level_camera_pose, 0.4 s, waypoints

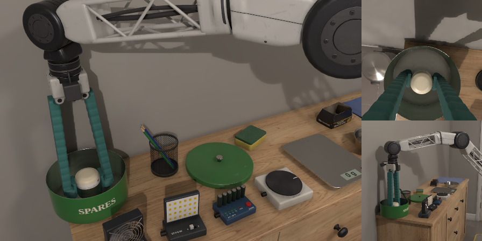R -240 583 646, 0 100 0, 90 0 44, 62. Camera 630, 0 52 85, 100 0 0
R440646411500600500590500544062

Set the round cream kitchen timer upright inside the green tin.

R440649411500600500590500544077
